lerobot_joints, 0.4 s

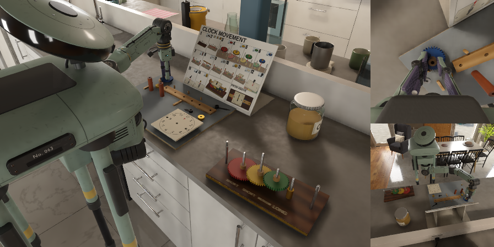R joints -72 102 80 63 -96 -104 34, 708 405 49, 1 0 -100, -44 -90 -1, 22. Torso joints 615. Base. Camera -66 -660 719, 51 62 -60, 75 -66 -5
{"j1.pos": -72.2, "j2.pos": 101.9, "j3.pos": 80.1, "j4.pos": 62.9, "j5.pos": -96.2, "j6.pos": -103.7, "j7.pos": 33.9, "grip.pos": 18, "t1.pos": 614.6, "forward.pos": 0.0, "left.pos": 0.0, "turn_left.pos": 0.0}

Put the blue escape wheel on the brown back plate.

{"j1.pos": -72.2, "j2.pos": 101.9, "j3.pos": 80.1, "j4.pos": 62.9, "j5.pos": -96.2, "j6.pos": -103.8, "j7.pos": 33.9, "grip.pos": 7, "t1.pos": 614.6, "forward.pos": -0.2, "left.pos": 0.0, "turn_left.pos": 0.0}
